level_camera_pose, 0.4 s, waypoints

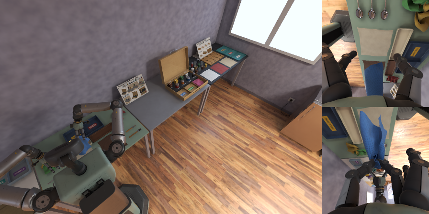R -751 1155 679, -31 91 -28, 67 0 -75, 0, tips 0 -7 145, 23 78 145, 0 6 148, -23 78 145. L -952 1294 487, 11 99 9, -65 0 76, 90, tips 0 55 145, 23 -102 129, 0 -53 147, -23 -103 129. Base. Camera 1618, -1 76 65, 100 1 0
R312789420469591472567500425000t500500500i500500500m500500500r500500500 L262824372511599509435500576090t500500500i500500500m500500500r500500500 B500500500

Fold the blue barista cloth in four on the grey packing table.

R313786421469591472567500425000t500522488i500501500m500465477r500501500
